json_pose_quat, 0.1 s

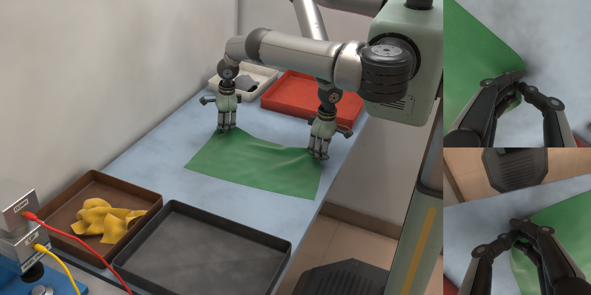R 251 -47 42, 1 0 -100, 14 99 0, 0, tips 0 -8 143, 23 -3 144, 0 10 148, -23 -1 145. L 616 -52 43, 5 0 -100, 61 -79 3, 0, tips 0 10 143, 23 2 145, 0 -7 148, -23 0 145. Base. Camera -46 1226 933, 39 -73 -56, -88 -47 0
{"right": {"position": [0.251, -0.047, 0.042], "rotation": [0.003, 0.072, 0.997, 0.001], "gripper": 0.000, "thumb": [0.000, -0.008, 0.143], "index": [0.023, -0.003, 0.144], "middle": [0.000, 0.010, 0.148], "ring": [-0.023, -0.001, 0.145]}, "left": {"position": [0.616, -0.052, 0.043], "rotation": [0.008, 0.947, 0.321, 0.024], "gripper": 0.000, "thumb": [0.000, 0.010, 0.143], "index": [0.023, 0.002, 0.145], "middle": [0.000, -0.007, 0.148], "ring": [-0.023, 0.000, 0.145]}, "base": [0.000, 0.000, 0.000]}

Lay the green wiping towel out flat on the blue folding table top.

{"right": {"position": [0.251, -0.045, 0.041], "thumb": [0.000, 0.000, 0.139], "index": [0.023, -0.003, 0.143], "middle": [0.000, -0.001, 0.144], "ring": [-0.023, -0.002, 0.143]}, "left": {"position": [0.616, -0.051, 0.043], "thumb": [0.000, 0.007, 0.142], "middle": [0.000, 0.000, 0.145]}}
